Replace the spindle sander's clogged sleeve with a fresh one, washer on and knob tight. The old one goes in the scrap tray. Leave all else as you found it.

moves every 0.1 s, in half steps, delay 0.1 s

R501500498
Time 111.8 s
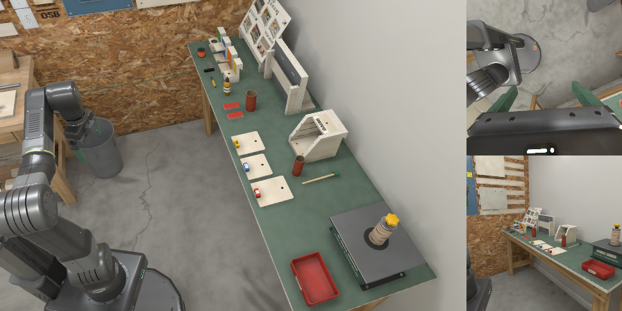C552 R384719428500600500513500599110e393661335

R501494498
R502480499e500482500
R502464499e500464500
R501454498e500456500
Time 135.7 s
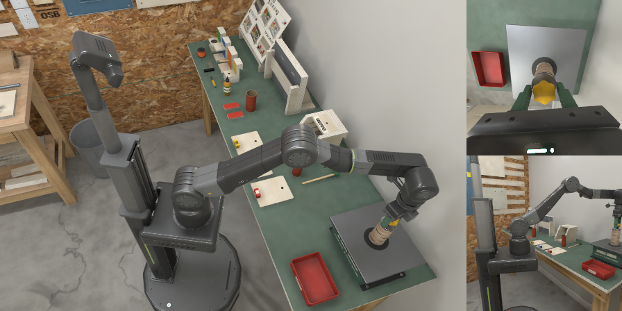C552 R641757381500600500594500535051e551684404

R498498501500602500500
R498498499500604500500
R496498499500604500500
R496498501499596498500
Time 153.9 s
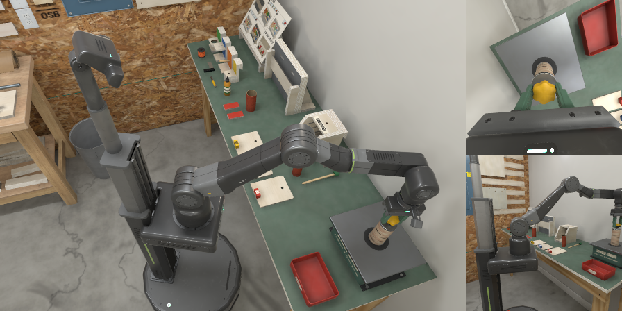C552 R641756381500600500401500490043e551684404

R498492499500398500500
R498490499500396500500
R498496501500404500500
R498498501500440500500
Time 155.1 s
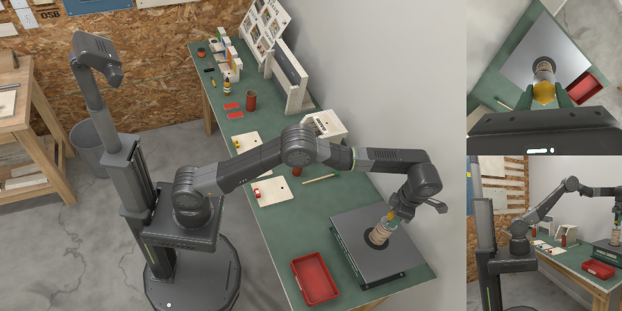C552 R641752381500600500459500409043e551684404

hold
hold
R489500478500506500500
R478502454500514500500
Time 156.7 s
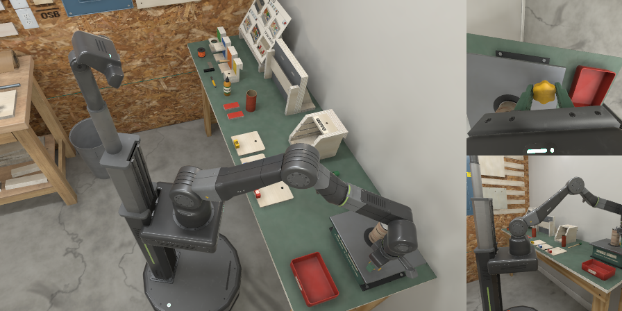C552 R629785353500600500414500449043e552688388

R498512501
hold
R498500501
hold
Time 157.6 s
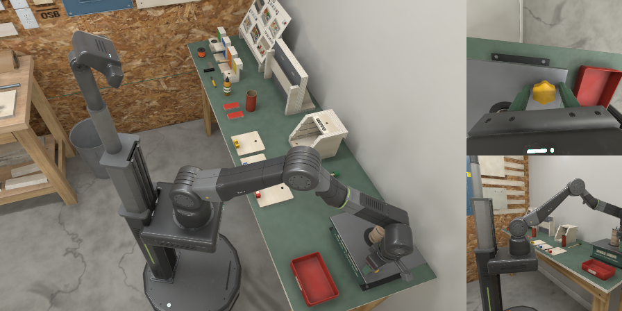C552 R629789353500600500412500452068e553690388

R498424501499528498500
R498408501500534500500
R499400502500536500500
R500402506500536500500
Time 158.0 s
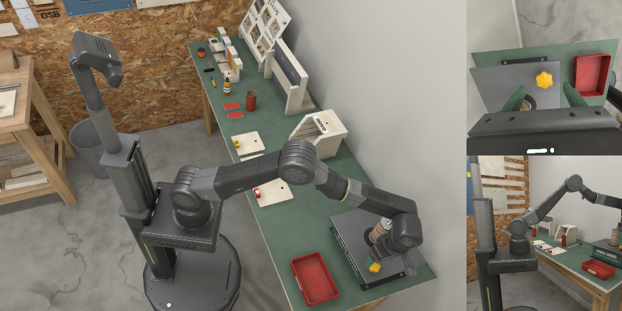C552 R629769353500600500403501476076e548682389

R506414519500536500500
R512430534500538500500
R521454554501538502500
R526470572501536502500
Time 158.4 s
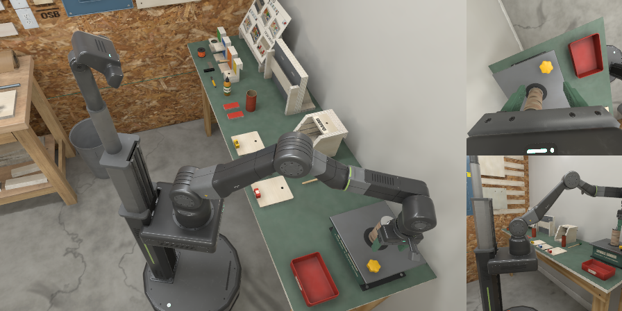C552 R632754360500600500400500504076e546680393

R532482586500536500500
R534492590500536500500
R527514575500530500500
R520534552500520500500
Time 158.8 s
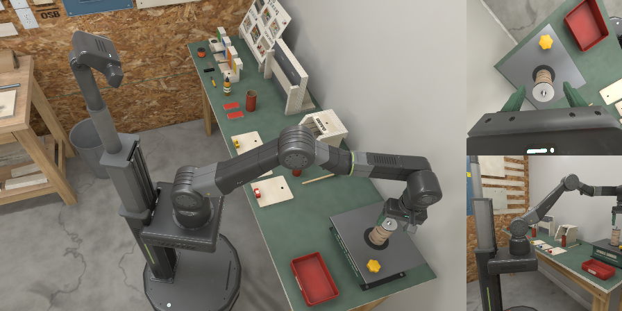C552 R639753378500600500405500530076e550683402

R510542526500510500500
R500540508
R498522501
hold
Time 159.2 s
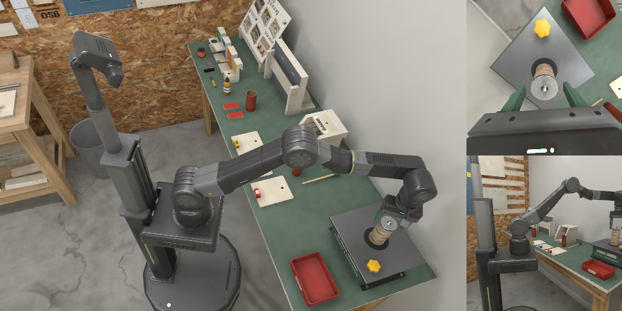C552 R641761381500600500406500534076e552685404

R498498501
R498498501500500500476
hold
hold
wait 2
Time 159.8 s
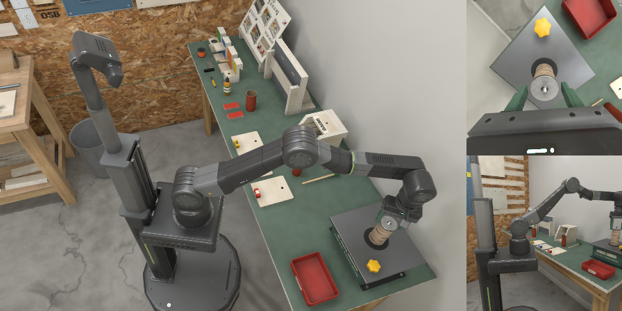C552 R641761381500600500406500534055e552685404

hold
hold
R498498499499500498495
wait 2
R498498501
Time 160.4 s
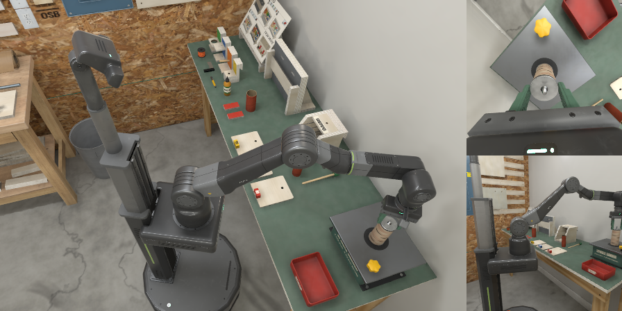C552 R641761381500600500406500534055e552685404

R498496501
R498480501
R498460501
R498454501
R496460501
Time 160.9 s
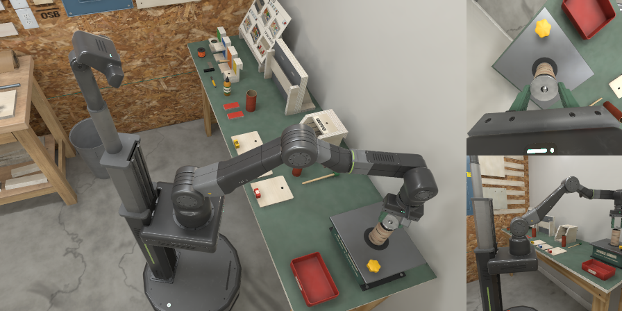C552 R641757381500600500406501534055e551684404

R496476499
hold
hold
hold
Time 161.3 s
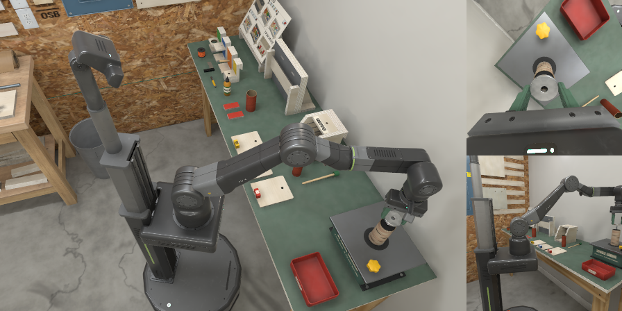C552 R640752381500600500406500534055e550683404

R479500513500508500500
R458502525502518499500
R438502536502526499500
R425504542500532500500
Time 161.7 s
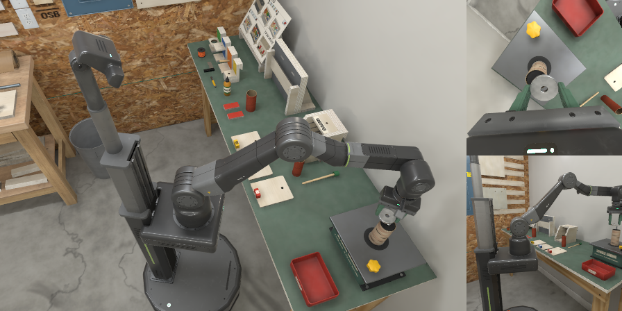C552 R633753386501600500411500545055e544675406

R423510544501536502500
R427518541501536502500
R441534533500536500500
R456548526500536500500
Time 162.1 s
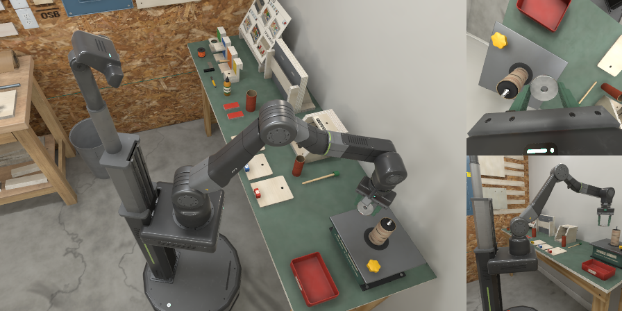C552 R618757394501600500426500567055e533665410

R471566515501536502500
R483578507500536500500
R492588502500534500500
R496588501500534500500
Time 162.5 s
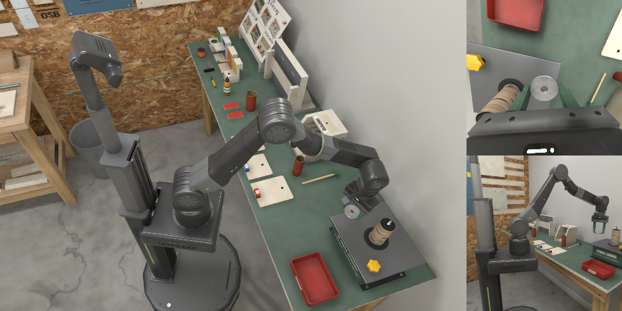C552 R614772397500600500444500583055e534666411

R498580501500530500500
R498564501500524500500
R496544501499516498500
R496526499499506498517
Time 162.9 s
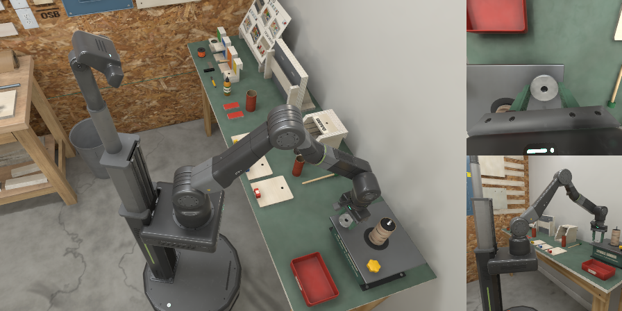C552 R614788397499600500463500593055e541673411

R498512499
R499502498500500500500
hold
hold
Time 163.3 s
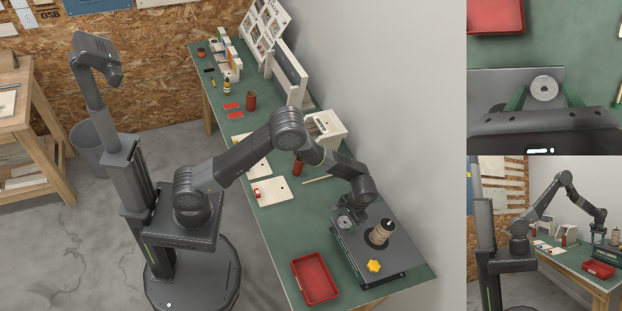C552 R614791397500600500464500593072e543674411

R498498501
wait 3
R498476501500500500506
R498450501
R498426499
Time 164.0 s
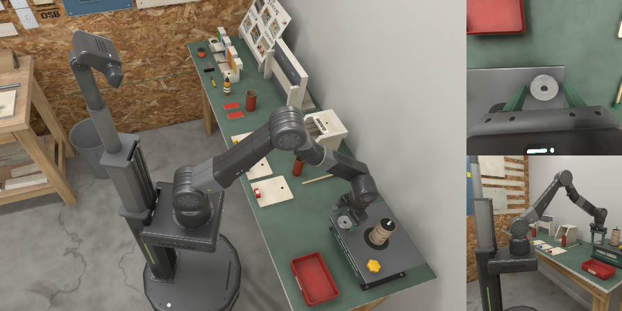C552 R614789397500600500464500593072e542673411

R498410499
R499400498500500500497
R503398497
R521406487
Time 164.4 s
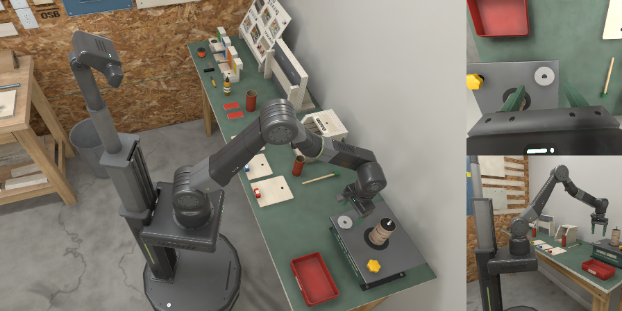C552 R614770397500600500464500593078e534666411

R541420475500500500507
R563448460
R577472452
R585492449
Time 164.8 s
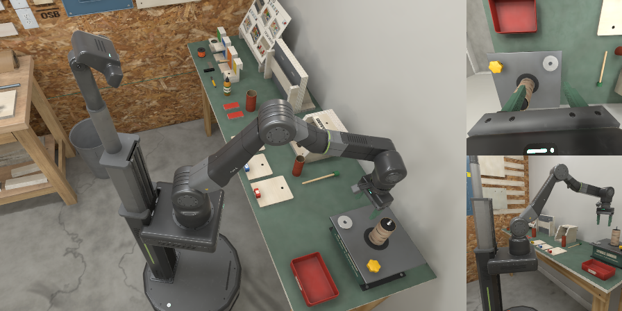C552 R623753392500600500464501593075e536668409

R579506451
R555532467
R528556481
R510564493
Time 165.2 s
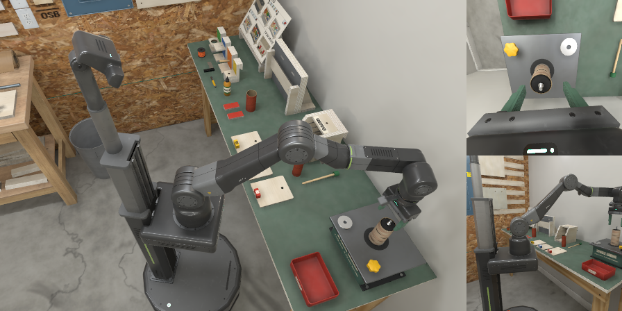C552 R639755382500600500464500593075e550682404

R501566498
R498556501
R496544501
R498524501
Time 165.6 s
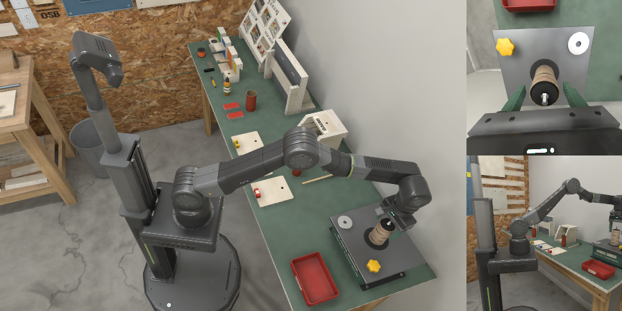C552 R641770381500600500464500593075e554687403

hold
hold
R498496501500500500478
hold
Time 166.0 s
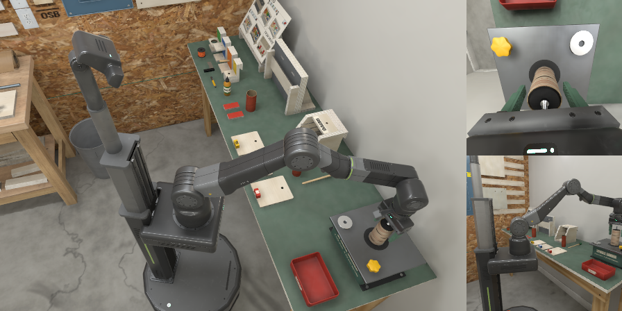C552 R641772381500600500464500593075e554688403

hold
hold
R498498501502500499497
hold
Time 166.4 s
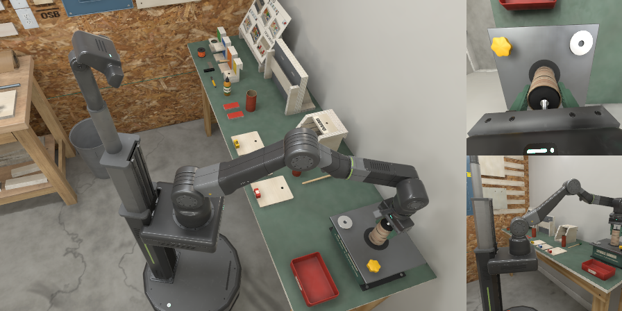C552 R641772381500600500464500593054e554688403

R498498499500500500500
hold
hold
R498486501
R498470501
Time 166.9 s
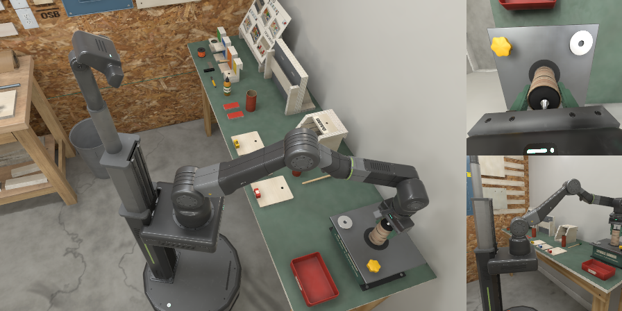C552 R641772381500600500464500593053e554688403

R496452501
R496440501
R498432501
R498430499
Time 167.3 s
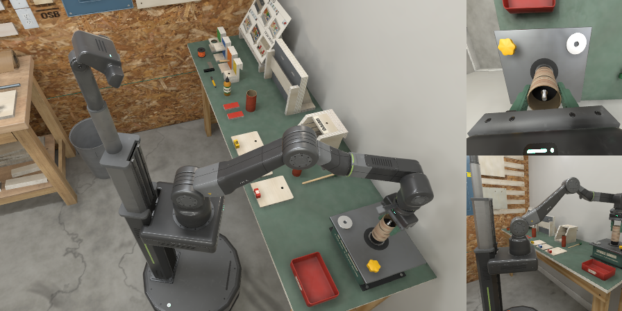C552 R641763381500600500464500593053e552685403

R498428499
R498428501
R498428501
R498430501
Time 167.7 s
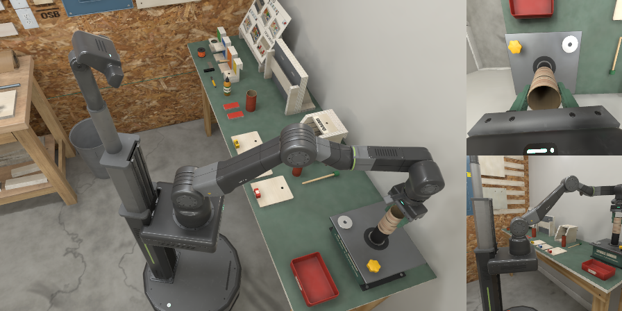C552 R641746381500600500464500593053e550683404

R498442499
R496460499
R496478501
hold
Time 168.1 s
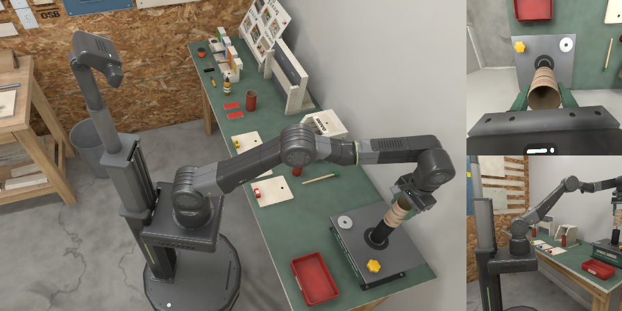C552 R640735381500600500464500593053e551683404

R498498501
hold
R495500497
R476500489
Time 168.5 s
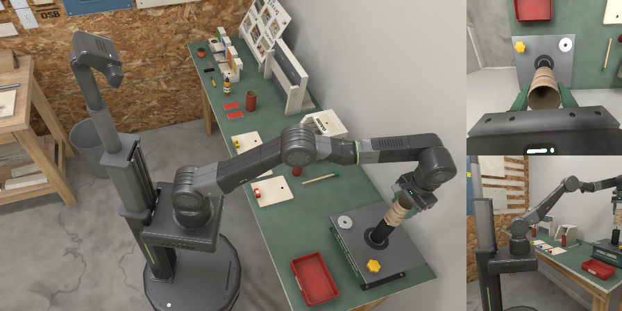C552 R640735381500600500464500593053e551683403

R453498477
R428500463
R413510455
R406524453
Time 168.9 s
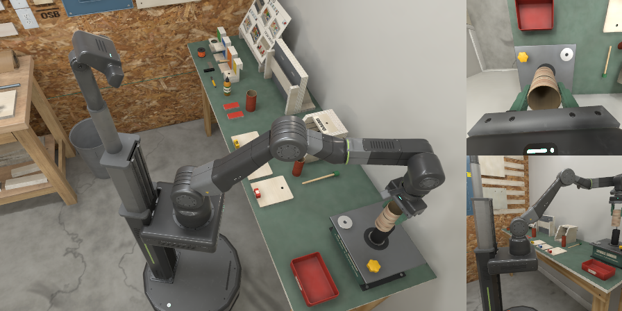C552 R629736375500600500464500593053e542674402

R408534453
R411540454
R411542454
R411544454
